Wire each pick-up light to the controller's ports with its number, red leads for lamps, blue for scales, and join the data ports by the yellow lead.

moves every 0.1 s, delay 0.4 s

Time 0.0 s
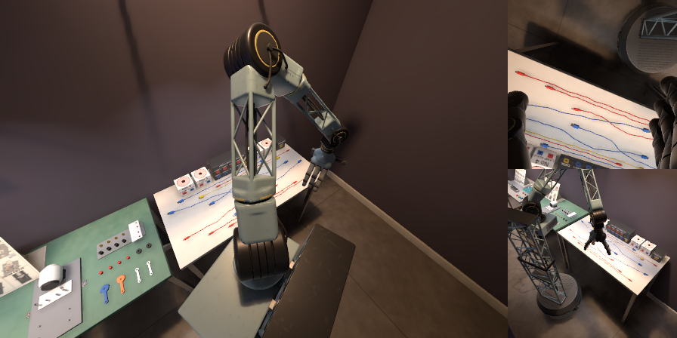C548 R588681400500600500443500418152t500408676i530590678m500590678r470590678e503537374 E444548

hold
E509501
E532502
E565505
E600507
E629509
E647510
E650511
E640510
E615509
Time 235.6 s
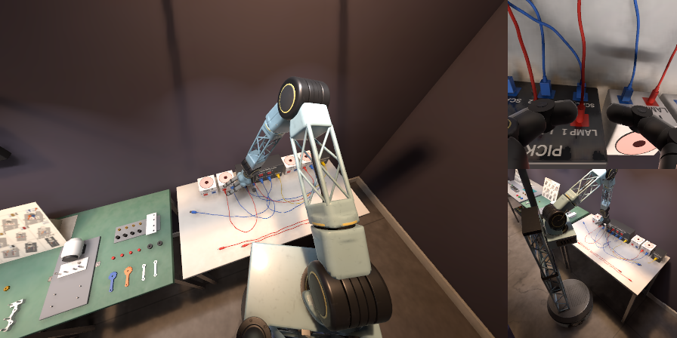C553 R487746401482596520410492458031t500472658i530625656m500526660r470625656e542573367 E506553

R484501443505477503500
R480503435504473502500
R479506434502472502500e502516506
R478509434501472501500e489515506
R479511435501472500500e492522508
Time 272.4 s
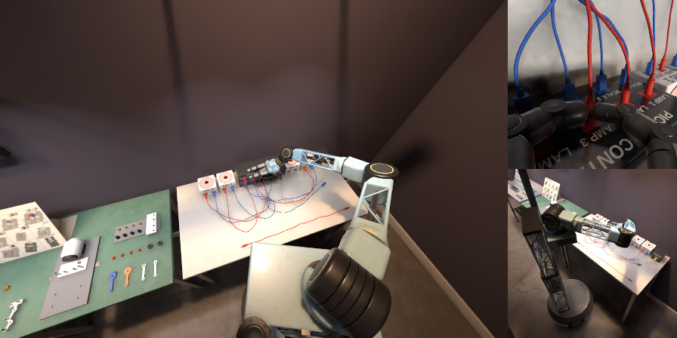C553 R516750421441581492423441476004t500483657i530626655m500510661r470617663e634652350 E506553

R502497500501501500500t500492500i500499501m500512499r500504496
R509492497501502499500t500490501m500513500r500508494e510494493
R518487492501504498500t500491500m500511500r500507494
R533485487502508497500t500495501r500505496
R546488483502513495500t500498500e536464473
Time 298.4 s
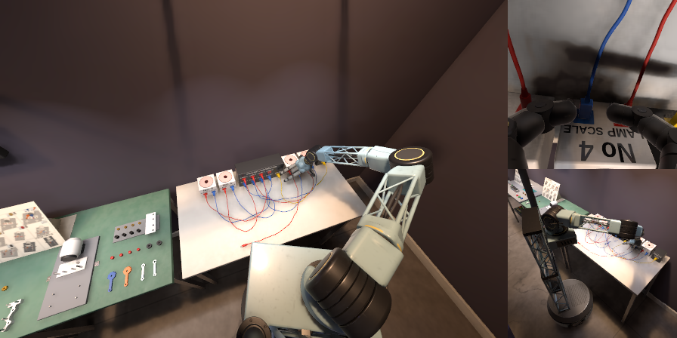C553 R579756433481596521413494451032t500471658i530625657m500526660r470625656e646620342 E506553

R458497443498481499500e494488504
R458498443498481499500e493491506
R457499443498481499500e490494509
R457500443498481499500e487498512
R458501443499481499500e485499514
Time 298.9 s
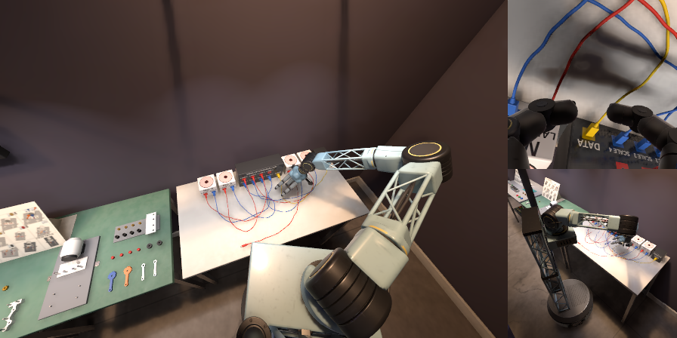C553 R562753408478596515431495428032t500471658i530625657m500526660r470625657e646611341 E506553

R458501444499481499500e483503516
R457501444499481499500e480505519
R456502444499481498500e477510522
R456502444499481498500e473514524
R457502444499481498500
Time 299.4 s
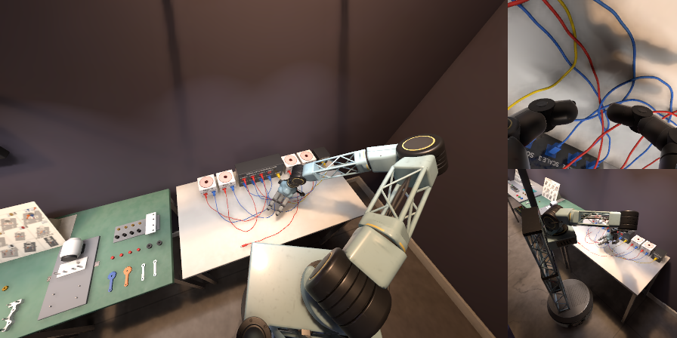C553 R541753379477597507458496410032t500472658i530625657m500526660r470625657e640610347 E506553

R457503444500481499500
R457504444500482499500e458522528
R456505444500482499500e452528528
R457506445500481499500e447529529
R458510447500481499500e440532526
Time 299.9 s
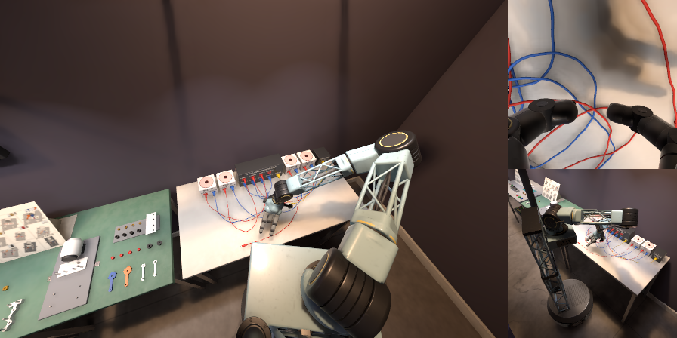C553 R518754348479598499493497400032t500472658i530625657m500526660r470625657e625617359 E506553

R461515449500482499500e438536522
R468519459500486499500e446535516
R480523473500491499500
R491519488500496500500
R497511496
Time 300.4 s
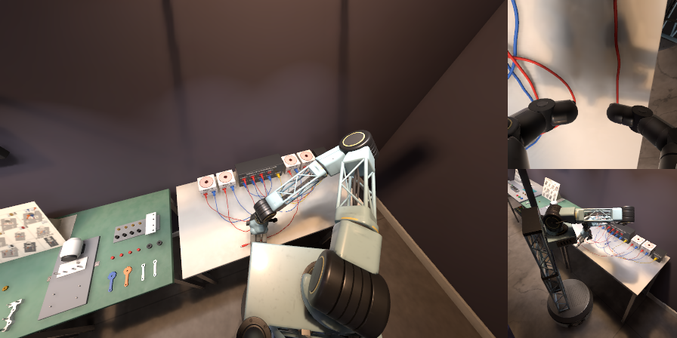C553 R499758323482598494522498402032t500472658i530625657m500526660r470625657e598633373 E506553

hold
R500500500500500500500
hold
Rt500501500m500498500
R499502500t500505500m500495500
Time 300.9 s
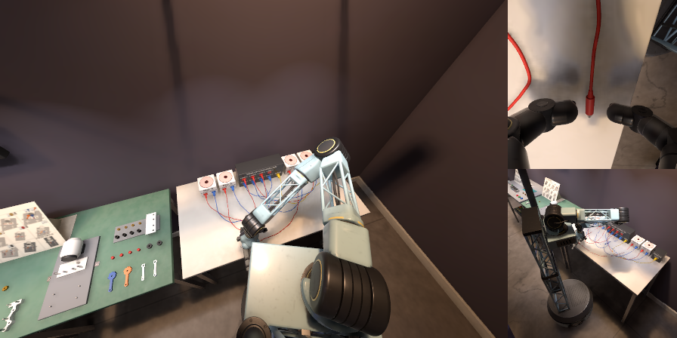C553 R491766313484598492533498406031t500472658i530625657m500526660r470625657e588642375 E506553

R498505500m500495500
R497508499m500495500
R497509499t500503500m500495500
R498510499t500503500m500495500
R499510500t500503500m500495500e500509499
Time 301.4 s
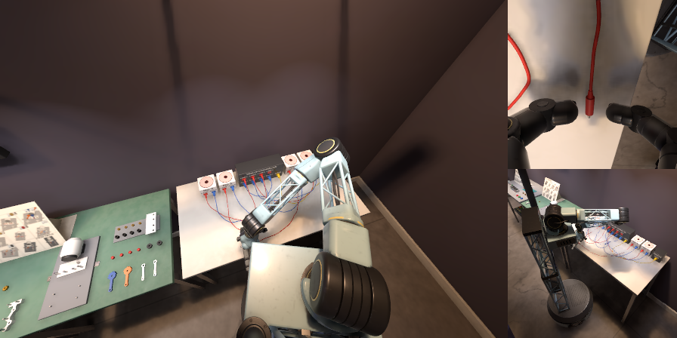C553 R491766313484598492533498406027t500474658i530625657m500524660r470625657e587642375 E506553

R500508500t500504500m500495500e501507499
R501505500t500504500m500495500e500504499
Rm500495500e501504499
R501504500499500499500t500503501m500496501
R501505499t500498501m500500501
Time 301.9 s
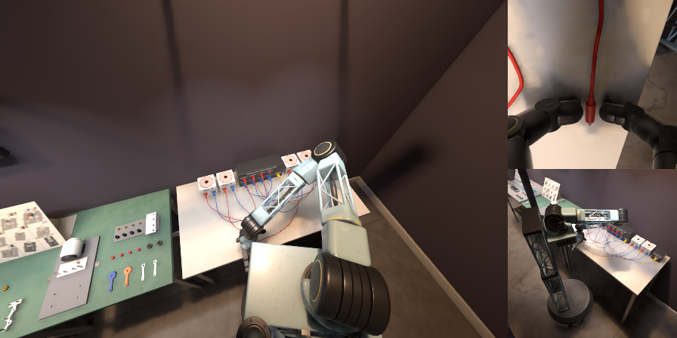C553 R490771313484598492533498406013t500479657i530625657m500515660r470625657e586646375 E506553

Rt500504498i500497503m500491495r500496503
Rt500511494i500493506m500481488r500493506
Rt500516491i500493506m500475482r500493506
Rt500515492i500492506m500477484r500492506
Rt500516492i500492506m500475484r500492506
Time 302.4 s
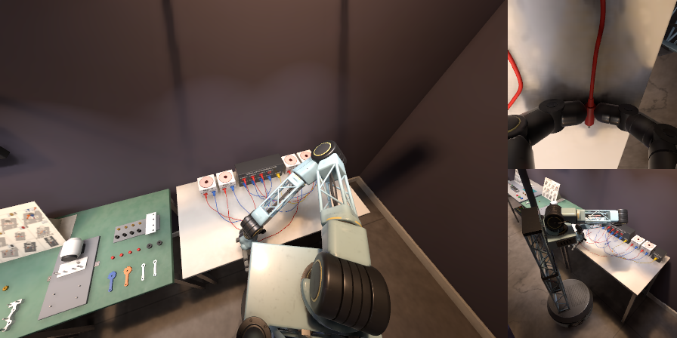C553 R490771313485598492533497406007t500481656i530625657m500511659r470625657e585646375 E506553

Ri500492506r500492506
Ri500511490r500512490
Ri500513490
Ri500513489
hold
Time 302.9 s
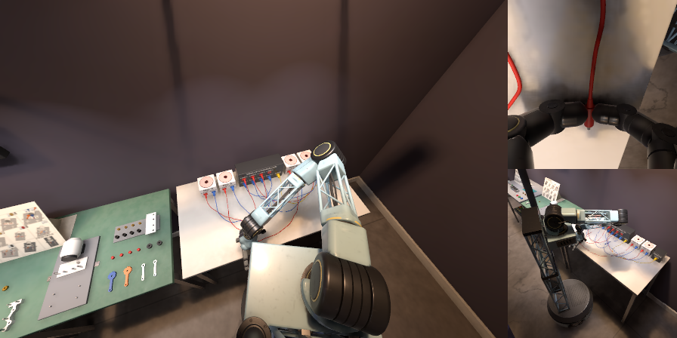C553 R490771313485598492533497406003t500483655i530614666m500509658r470613666e585646375 E506553

hold
hold
hold
hold
hold
